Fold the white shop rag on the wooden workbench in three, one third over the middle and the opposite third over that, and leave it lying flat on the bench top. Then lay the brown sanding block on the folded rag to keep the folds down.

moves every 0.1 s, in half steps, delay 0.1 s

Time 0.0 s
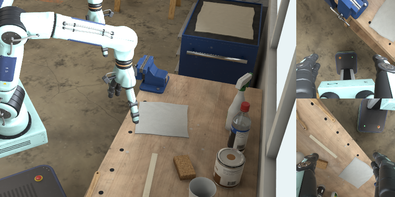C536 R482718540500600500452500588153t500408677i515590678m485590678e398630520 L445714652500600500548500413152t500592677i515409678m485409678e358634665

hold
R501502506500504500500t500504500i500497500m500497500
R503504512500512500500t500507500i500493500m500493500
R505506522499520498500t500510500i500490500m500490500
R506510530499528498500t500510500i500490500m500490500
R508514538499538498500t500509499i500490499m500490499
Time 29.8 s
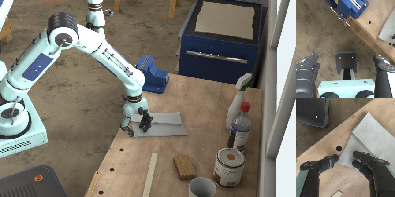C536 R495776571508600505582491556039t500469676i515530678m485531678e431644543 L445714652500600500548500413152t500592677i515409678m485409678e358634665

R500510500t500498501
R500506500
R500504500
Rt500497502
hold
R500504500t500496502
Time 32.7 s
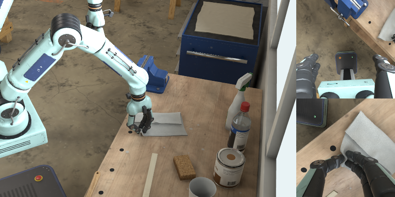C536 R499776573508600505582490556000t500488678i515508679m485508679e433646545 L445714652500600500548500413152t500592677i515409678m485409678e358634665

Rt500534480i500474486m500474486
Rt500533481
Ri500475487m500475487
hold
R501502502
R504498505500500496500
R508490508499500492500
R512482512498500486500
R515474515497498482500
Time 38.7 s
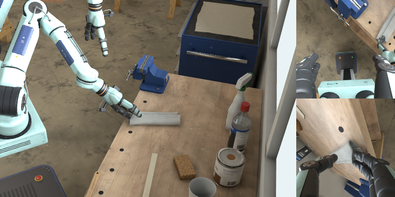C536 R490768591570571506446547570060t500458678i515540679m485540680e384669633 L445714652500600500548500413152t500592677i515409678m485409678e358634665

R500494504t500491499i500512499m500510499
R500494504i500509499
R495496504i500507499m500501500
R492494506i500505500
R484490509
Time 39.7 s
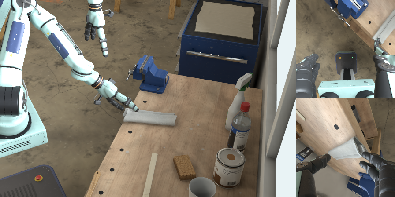C536 R484761596569572506450541577089t500444677i515557678m485554678e374660627 L445714652500600500548500413152t500592677i515409678m485409678e358634665

R494470496521524513500e508416412
R503478488519524514500e528422407
R512486477516522513500e543432407
R518488475516522511500
R518490475516522511500
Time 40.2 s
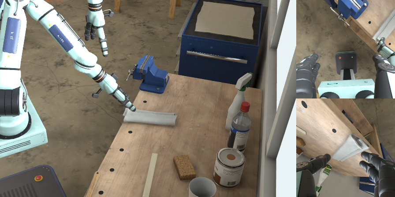C536 R484755593562579505465522591088t500444677i515555678m485554678e378640607 L445714652500600500548500413152t500592677i515409678m485409678e358634665

R519492472514520512500
R521498469513518510500
R526498469510518509500
R524500470510518509500e562480377
R526496469512518508500e555490385
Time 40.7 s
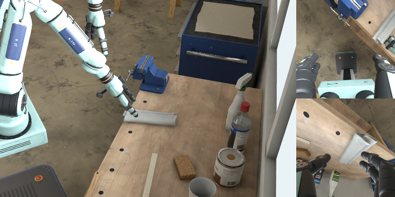C536 R489754585555583504480508598088t500444677i515555678m485554678e393629577 L445714652500600500549500413152t500592677i515409678m485409678e358634665

R525498467512518508500e547498401
R527498467511518510500e541504413
R529498461511520510500
R531498461511522510500
R531498461513524510500e528510455
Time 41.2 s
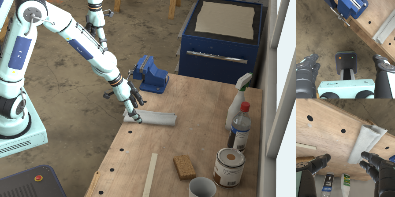C536 R496754576549587503498497600088t500444677i515555678m485554678e405628553 L445714652500600500548500413152t500592677i515409678m485409678e358634665

R534498457514526512500e526512465
R542498447515532515500e532516473
R549498437516538517500e537520480
R557498430517542519500e544522492
R564498420518548521500e553530497
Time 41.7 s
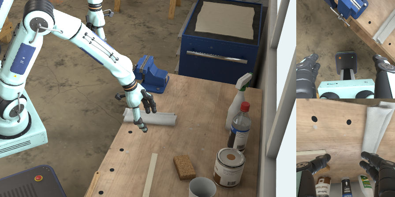C536 R507754562538592502528486595088t500444677i515555678m485554678e413632544 L445714652500600500548500413152t500592677i515409678m485409678e358634665

R570498415518554523500e563538499
R570500411516558521500
R569498413513556520500
R565498418511552519500
R561498424508550518500
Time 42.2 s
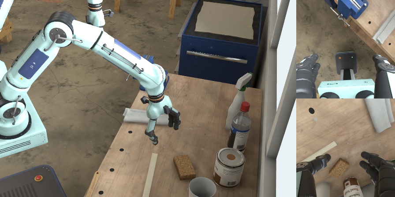C536 R524753540520598502572484568088t500444677i515555678m485554678e429643544 L445714652500600500548500413152t500592677i515409678m485409678e358634665

R555500431505546515500
R549500437502540514500
R546502441502538514500
R543508444501536513500
R541518449500534511500
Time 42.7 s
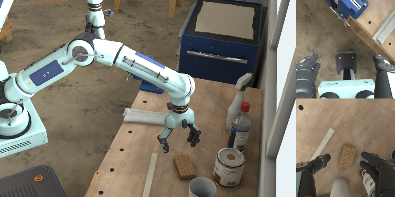C536 R537753522505600500594495535088t500444677i515555678m485554678e448661544 L445714652500600500548500413152t500592677i515409678m485409678e358634665

R532530462500526509500
R518542477500516504500
R509542490
R503534497500502500500
R500520500
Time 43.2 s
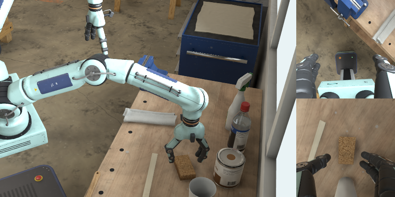C536 R543762515500600500598500519088t500444677i515555678m485554678e458679540 L445714652500600500548500413152t500592677i515409678m485409678e358634665

R500510500
R500502500499500498500
hold
R500498500
hold
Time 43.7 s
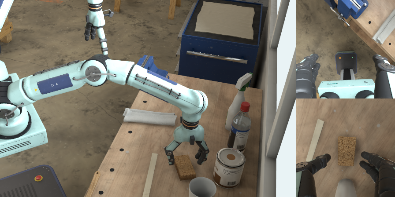C536 R543764515500600500598500518088t500444677i515555678m485554678e459680540 L445714652500600500548500413152t500592677i515409678m485409678e358634665

R502504504
R502512510500498500500
R503524512
R502532510
R502534504
R501530502
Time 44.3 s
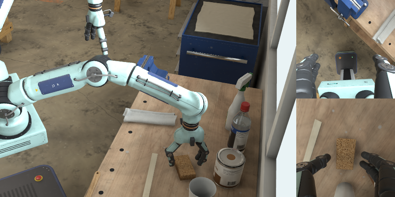C536 R544769517500600500598500519088t500444677i515555678m485554678e460681541 L445714652500600500548500413152t500592677i515409678m485409678e358634665

R500524500
R500516500
R500508500
hold
hold
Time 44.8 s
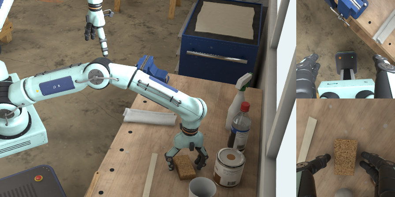C536 R544774517500600500598500519088t500444677i515555678m485554678e461683541 L445714652500600500548500413152t500592677i515409678m485409678e358634665

hold
Rt500503500i500496500m500497500
Rt500507500i500493500m500493500
Rt500510500i500490500m500490500
Rt500511500i500489500m500489500
Rt500511500i500488500m500488500
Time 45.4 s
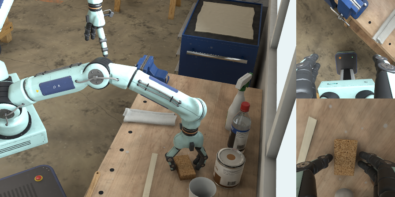C536 R544774517500600500598500519072t500452677i515547678m485547678e461683541 L445714652500600500548500413152t500592677i515409678m485409678e358634665

Rt500502500i500499500m500498500
Rt500506499i500496500m500495499
Rt500510498i500494499m500493499
Rt500512498i500491499m500491499
hold
Rt500512498i500490499m500489499
Rm500489498
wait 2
R500488500
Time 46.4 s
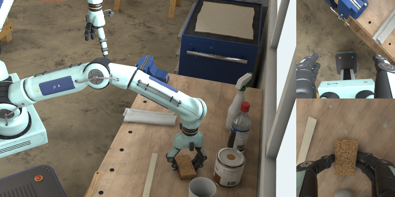C536 R544774517500600500598500519057t500460676i515539678m485539678e461683541 L445714652500600500548500413152t500592677i515409678m485409678e358634665

R498476501500498500500
R494462507500496500500
R485454515500494500500
R469452533500486500500e472438525
R450458550501478502500
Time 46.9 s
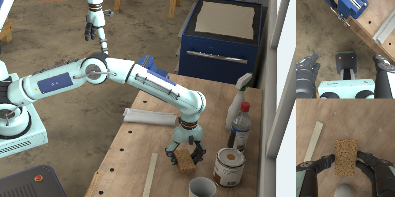C536 R542766519500600500597500523057t500460676i515539678m485539678e458678541 L445714652500600500548500413152t500592677i515409678m485409678e358634665

R433464568501472502500
R425472578500466500500
R419478585500462500500
R416484588501462502500
R414490589499462503500
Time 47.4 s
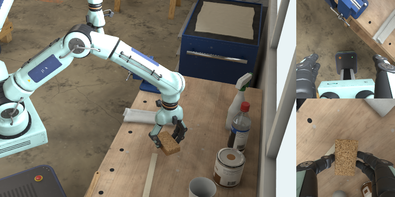C536 R523759539501600501587499550057t500460676i515539678m485539678e444656549 L445714652500600500549500413152t500592677i515409678m485409678e358634665

R414496587499462503500
R414500589499462503500e444454517
R414502589501462502500e448460516
R414502589501462502500
R414502589501460502500
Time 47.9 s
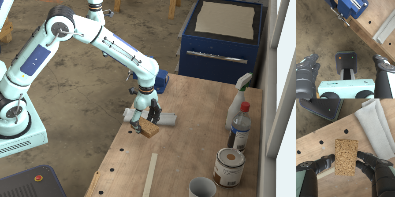C536 R501759562501600500565499576057t500460676i515539678m485539678e428641553 L445714652500600500548500413152t500592677i515409678m485409678e358634665

R414502589501460502500
R414502589500462500500
R414502589500462500500
R415504587499464503500
R423506579499468503500
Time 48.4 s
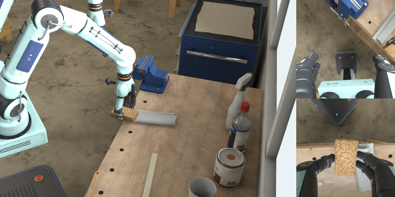C536 R476759587500600500531500595057t500460676i515539678m485539678e415634555 L445714652500600500548500413152t500592677i515409678m485409678e358634665

R431512571501472502500
R441518560503478501500
R452522549501484502500e492500532
R466528537500490500500
R474534526500494500500
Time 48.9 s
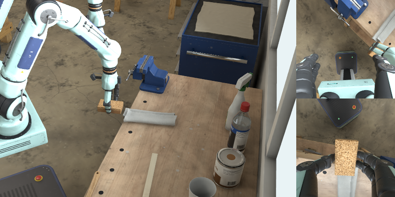C536 R463764601500600500514500599057t500460676i515539678m485539678e413633561 L445714652500600500548500413152t500592677i515409678m485409678e358634665

R485536515
R492534508
R497528503
R498520501
R500510500
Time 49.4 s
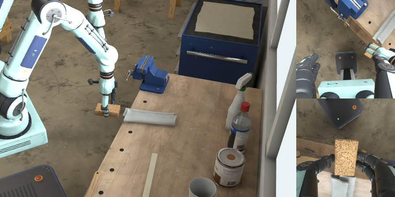C536 R460772605500600500512500599057t500460676i515539678m485539678e415635568 L445714652500600500548500413152t500592677i515409678m485409678e358634665

hold
hold
hold
R504502498
R508504499
R510504498
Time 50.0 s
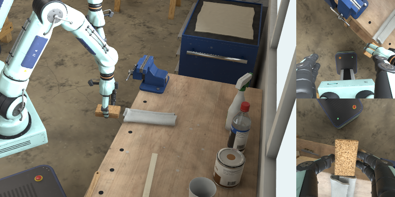C536 R461773604500600500512500599057t500460676i515539678m485539678e416636568 L445714652500600500548500413152t500592677i515409678m485409678e358634665

R512500497
R512500497
R513500499
R511500500
R513498499
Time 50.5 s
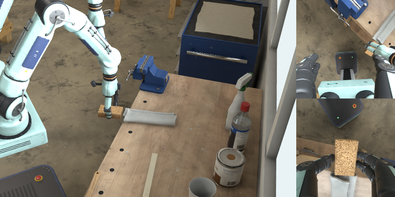C536 R464774604500600500512500599057t500460676i515539678m485539678e418637568 L445714652500600500548500413152t500592677i515409678m485409678e358634665

R513498499
R513500499
R511500500
R511500500
R512498497
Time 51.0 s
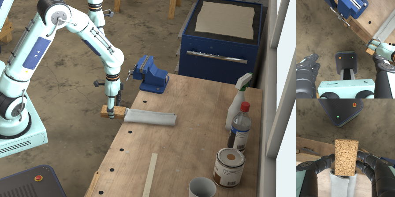C536 R467774604500600500512500599057t500460676i515539678m485539678e419638568 L445714652500600500548500413152t500592677i515409678m485409678e358634665

R512500497
R513500499
R511500500
R511500500
R513500499
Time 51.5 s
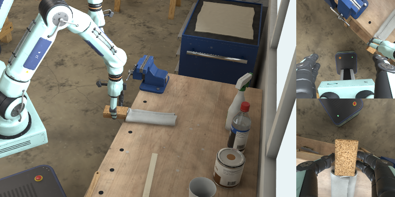C536 R470774603500600500512500599057t500460676i515539678m485539678e421639568 L445714652500600500548500413152t500592677i515409678m485409678e358634665

R513500499
R512500497
R510500498
R513500499
R513500499
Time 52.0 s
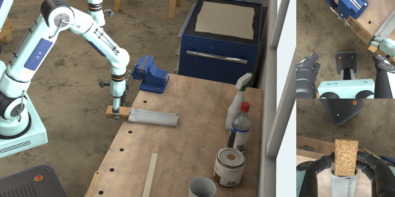C536 R473774603500600500512500599057t500460676i515539678m485539678e422640568 L445714652500600500548500413152t500592677i515409678m485409678e358634665

R513500499
R511500500
R513500499
hold
R504500498
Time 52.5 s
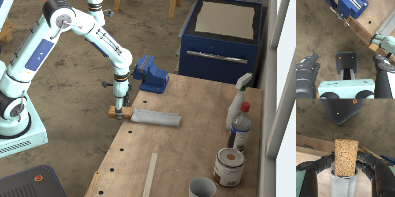C536 R476774603500600500512500599057t500460676i515539678m485539678e424641569 L445714652500600500548500413152t500592677i515409678m485409678e358634665

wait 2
R496500500
R489498500
R481494502
R475490502
R474480505
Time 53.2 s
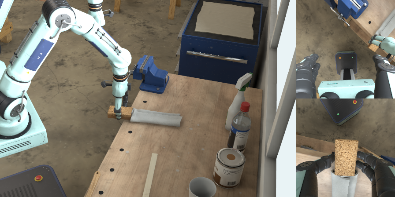C536 R474773603500600500512500599057t500460676i515539678m485539678e423640568 L445714652500600500548500413152t500592677i515409678m485409678e358634665

R477470503
R492458501
R508454499
R537458495
R561466491
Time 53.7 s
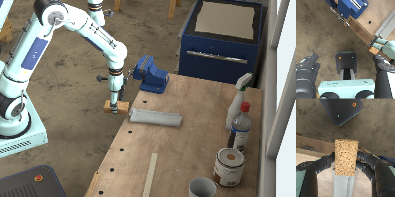C536 R471765603500600500512500599057t500460676i515539678m485539678e417636564 L445714652500600500548500413152t500592677i515409678m485409678e358634665

R584480488i500490498m500491499
R598490486
R605496485
R605498485e553542521
R594504486
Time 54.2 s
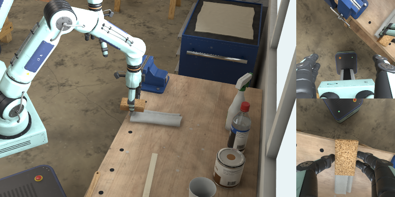C536 R492760600499600500512500599057t500460676i515539678m485539678e427642565 L445714652500600500548500413152t500592677i515409678m485409678e358634665

R582512488
R565520489
R551524493
R533522496
R522516499
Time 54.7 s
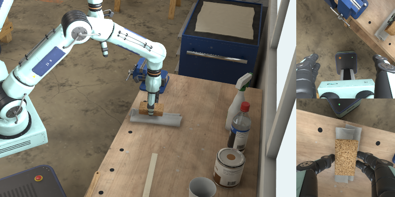C536 R512763597499600500512500599057t500460676i515539678m485539678e439653569 L445714652500600500548500413152t500592677i515409678m485409678e358633665

R510508498
hold
R500500500
hold
hold
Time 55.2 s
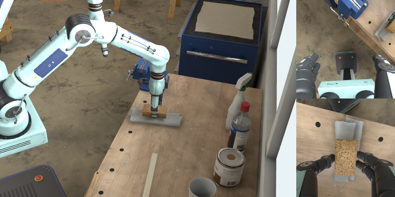C536 R515766597500600500512500599057t500460676i515539678m485539678e441656570 L445714652500600500548500413152t500592677i515409678m485409678e358634665

R500502500
R500506500
R500510500
R500512500
R500512500
R500510500
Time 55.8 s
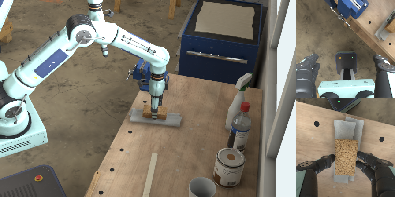C536 R515768597500600500512500599057t500460676i515539678m485539678e442657570 L445714652500600500548500413152t500592677i515409678m485409678e358634665

R500510500
R499510498
R499512498
R500512500
R498512501
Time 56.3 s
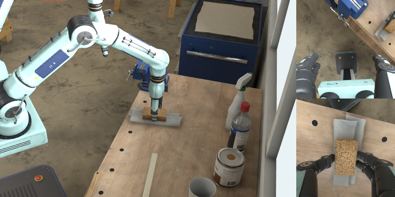C536 R515770597500600500512500599057t500460676i515539678m485539678e442658570 L445714652500600500548500413152t500592677i515409678m485409678e358634665

R498510501
R500498500
hold
hold
hold
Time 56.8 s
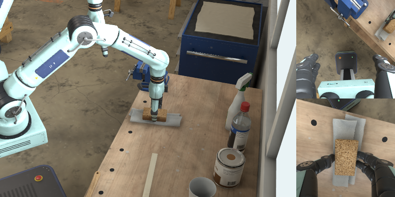C536 R515771597500600500512500599057t500460676i515539678m485539678e443658570 L445714652500600500549500413152t500592677i515409678m485409678e358634665

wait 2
Rt500506499i500495499m500495499
Rt500499500i500499500m500499500
Ri500501500m500501500
hold
Rt500499500i500501500m500501500
Ri500501500m500501500
Rt500495500i500505500m500505500
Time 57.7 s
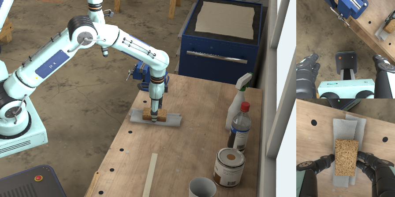C536 R515771597500600500512500599061t500458677i515541678m485541678e443658570 L445714652500600500548500413152t500592677i515409678m485409678e358634665

Rt500492500i500508500m500508500
Rt500490500i500510500m500510500
Ri500507500
hold
hold
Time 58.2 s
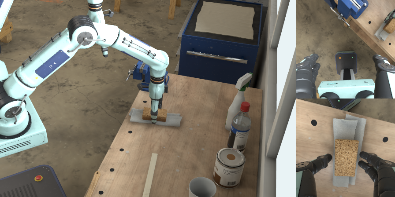C536 R515771597500600500512500599081t500447677i515551678m485551678e443658570 L445714652500600500548500413152t500592677i515409678m485409678e358634665

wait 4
R500496500
R498488501
R498476501
R500466500
R499458498
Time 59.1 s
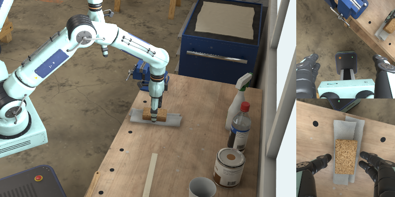C536 R515768597500600500512500599082t500447676i515552678m485552678e442657570 L445714652500600500548500413152t500592677i515409678m485409678e358634665

R495452498
R488444497
R482436495
R475430491
R468426487
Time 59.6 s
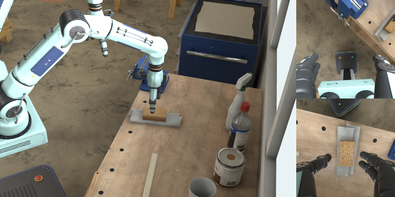C536 R513754596500600500512500599082t500447676i515552678m485552678e437651567 L445714652500600500548500413152t500592677i515409678m485409678e358634665

R465426489
R467430490
R473440492
R480454493
R485472496
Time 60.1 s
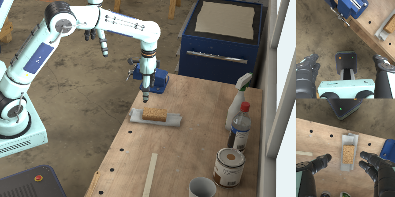C536 R504736593500600501512499599083t500447676i515552678m485552678e427641560 L445714652500600500548500413152t500592677i515409678m485409678e358634665

hold
hold
hold
hold
hold
